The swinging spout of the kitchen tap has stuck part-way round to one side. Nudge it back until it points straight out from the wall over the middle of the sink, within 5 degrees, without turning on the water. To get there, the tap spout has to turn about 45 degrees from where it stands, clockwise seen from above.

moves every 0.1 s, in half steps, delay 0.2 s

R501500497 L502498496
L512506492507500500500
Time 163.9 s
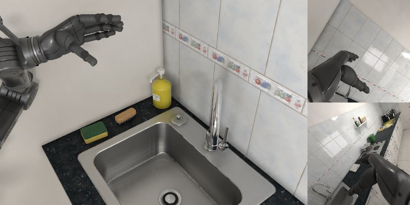C539 R429603266560527575579493439096t515488623i521606624m504606625r487607622l472604602e388622174 L470573395591511460459536416096t515512623i521394624m504394625r487393622l472396602e388635434

L526518488517500501500r500501500
L541528483526500500500t500499500i500503501r500505500l500503502
L552534478533500500500t500488503i500506502m500503501r500506500l500504502
L560540475536500501500t500498501i500502501m500503500r500502500l500501501
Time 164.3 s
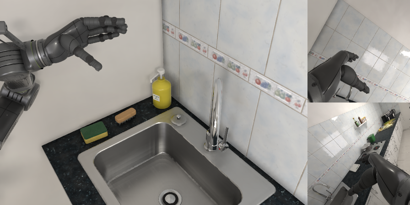C539 R428603266560527575579493439096t515488623i521606624m504606625r487607622l472604602e388622174 L472575394591514461459540418096t515512623i521394624m504394625r487393622l472396602e389636434

L560542475537498502500t500495501i500505500m500508500r500505500l500503502
L560544475537498502500t500496500i500509500m500511500r500510500l500506503
L563548476537496502500t500490500m500511500r500511500
L567552475535496503500t500490500i500505499m500511500r500511500l501508503
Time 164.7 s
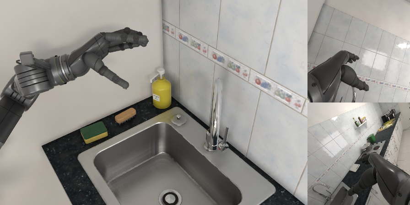C539 R429603266560528575579493439096t515488623i521606624m504606625r487607622l472604602e388622174 L486584389591525467459562433090t515506625i521402627m504400625r488400622l472400604e390636433

L571554473535494503500t500491500i500506499m500505500r500505500l501508503
L575556473535492506500t500490500i500509500m500507500r500505500l500509502
L580560472534490509500t500492500i500510500m500505500r500505500l500508501
L582562476534488509500t500491500i500510500m500510500r500511500l500510500
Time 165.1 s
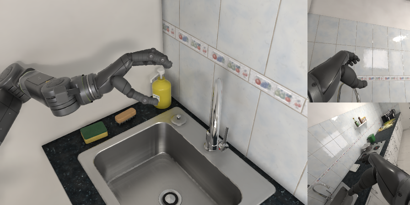C539 R429603266560527575579493439096t515488623i521606624m504606625r487607622l472604602e388622174 L500595384592534479460577450068t515494625i521411626m504411626r488412622l473410609e391626431

L582564480533488510500t500498500i500501500m500502500r500506500l500503500
L580566484529484512500t501486498i500507499m500505499r500506500l500504500
R502498499 L580568487525480513500t500501500i500503500m500503500r500502500
L580568491523478514500t500497500i500505500m500509500r500505500l500504500
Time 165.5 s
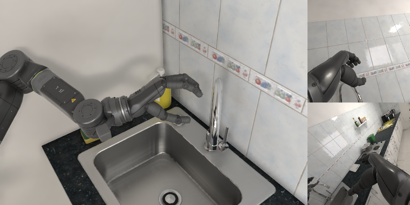C539 R429603266561527575579493439096t515488623i521606624m504606625r487607622l472604602e388622174 L515607380590543494458584465051t515486625i521421626m504419626r488421622l473419609e401611422

L579568497520476513500t499498500i500505500m500505500r500505500l500504500
L577568501518474512500t500496500i500506500m500505500r500505500l500504500e588500426
L577568505515470512500t500496500m500505500r500504500l500504500e590530437
L572568513513468513500t500495499i500503499m500502499l500503500e589544438
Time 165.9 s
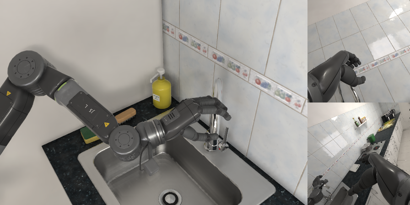C539 R429603266561528575579493439096t515488623i521606624m504606625r487607622l472604602e388622174 L534624379584551518454585473039t515480624i521427626m504426625r488426622l472424609e418603407

L567564519510466512500t501483496i500509498m500505499e579544435
L556556521507466510500t500497500i500502500m500501500e568550439
L546548523503470508500t501491498i500505499m500503499e558552446
L534538523502474506500t499508502i500495501m500499501e543546456
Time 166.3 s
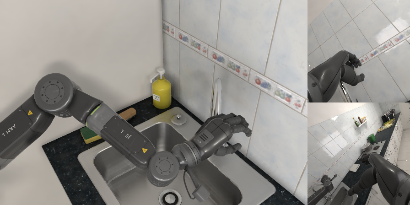C539 R429603266560528575579493439096t515488623i521606624m504606625r487607622l472604602e388621174 L549639382572556541453583469022t516469623i521434624m504430625r488429622l472427609e436610393

L525524520502480503500e531544470
L513512513501488502500m500499501e517532486
L505502508e507516496
L499496503
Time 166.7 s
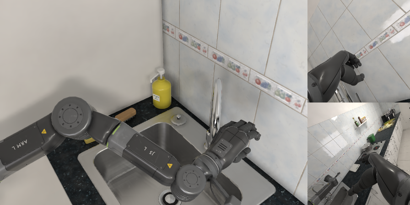C539 R429603265560528575579493439096t515488623i521606624m504606625r487607622l472604602e388622174 L556647387561558554456582463029t515474624i521431625m504430625r488429622l472427609e446621384

hold
hold
hold
hold
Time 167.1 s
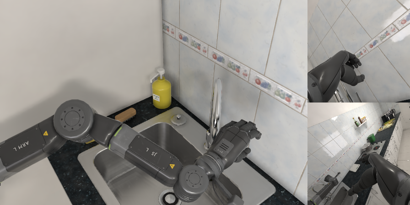C539 R429603266560527575579493439096t515488623i521606624m504606625r487607622l472604602e388622174 L557647388561558554456582462031t515476624i521430625m504430625r488429622l472427609e447623383

L496494500
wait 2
L497498499
hold
L496498500
L489498509
L480498520
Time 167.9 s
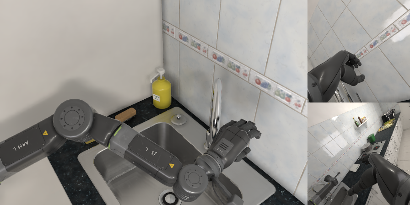C539 R429603266560527575579493439096t515488623i521606624m504606625r487607622l472604602e388622174 L556647388561558554456582462031t515476624i521430625m504430625r488429622l472427609e447622383

L472498527
L467498531
L462498527500502500500
L458498520500504500500
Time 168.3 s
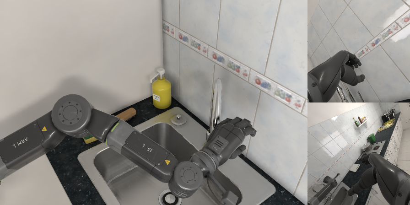C539 R429603266560527575579493439096t515488623i521606624m504606625r487607622l472604602e388622174 L553647391561558554456582463031t515476624i521430625m504430625r488429622l472427609e444621388

L448498515498510501500
L439500516498514501500
L432500520498516501500l499501500
L433500525498516501500
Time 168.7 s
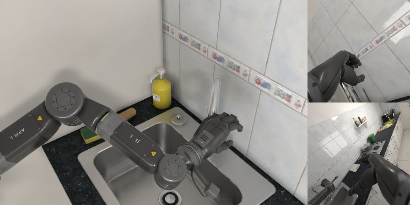C539 R429603265560527575579493439096t515488623i521606624m504606625r487607622l472604602e388622174 L545647395563558552454581464031t515476624i521430625m504430625r488429622l473427609e438619398

L436500530498516501500
L440500532498518501500
L449500531498516501500
L458500527499514503500
